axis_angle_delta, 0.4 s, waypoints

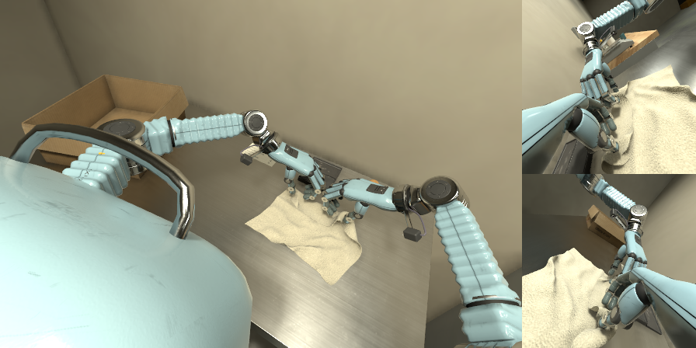R 626 -99 944, 0 0 -100, 18 98 0, 26, tips 16 67 127, 24 111 127, 7 110 127, -11 111 123, -28 114 106. L 639 28 944, 0 0 -100, -30 95 0, 23, tips 16 -71 127, 25 -110 127, 7 -110 127, -11 -110 123, -28 -113 106. Camera 135 -91 1462, 66 33 -68, 51 -85 9

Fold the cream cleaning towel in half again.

right position: 0.0 0.0 -0.1; rotation: -0.63 0.56 0.54 0.4; gripper: 2.5; thumb: 0.0 0.0 -0.1; index: 0.0 0.0 0.0; middle: 0.0 0.1 0.0; ring: 0.0 0.0 0.0; little: 0.0 0.0 0.0
left position: 0.0 0.0 0.0; gripper: 2.7; thumb: 0.0 0.4 0.0; index: 0.0 0.0 0.0; middle: 0.0 0.1 0.0; little: 0.0 0.0 0.0
